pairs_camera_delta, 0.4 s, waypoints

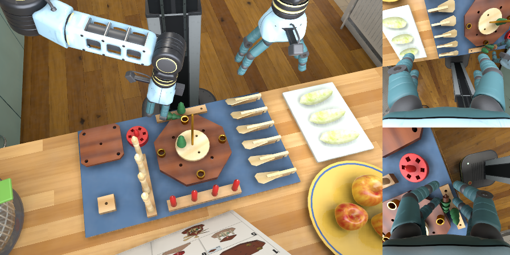R -92 -52 817, -21 47 86, 12 -86 50, 24, tips 19 -20 131, 19 20 131, -19 21 131, -19 -20 131. L 172 -143 641, 0 51 86, -100 7 -4, 112, tips 19 66 131, 19 -66 131, -19 -66 131, -19 66 131. Base. Camera 738, 0 -51 -86

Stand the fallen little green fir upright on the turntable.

R: position x=+0 y=+5 z=+9 rotation rx=-0.1 ry=+0.1 rz=+0.0 grip=+1 thumb thumb_x=+0 thumb_y=+0 thumb_z=+0 index index_x=+0 index_y=+0 index_z=+0 middle middle_x=+0 middle_y=+0 middle_z=+0 ring ring_x=+0 ring_y=+0 ring_z=+0 | L: position x=+0 y=+0 z=+0 rotation rx=-0.1 ry=+0.0 rz=-0.1
